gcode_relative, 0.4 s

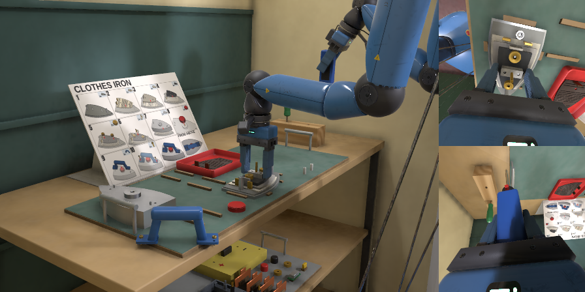R 462 -280 289, 50 8 -86, -17 99 0, 46. L 442 157 53, 0 0 -100, 100 -2 0, 56. Base. Camera -165 1154 427, 57 -78 -26, -81 -59 1

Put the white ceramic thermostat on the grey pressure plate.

T1 G91 G1 X0.0 Y0.0 Z0.0 A0.0 B0.0 C0.0 S36.1
T2 G91 G1 X0.7 Y-0.3 Z7.6 A0.0 B0.0 C0.0 S56.2
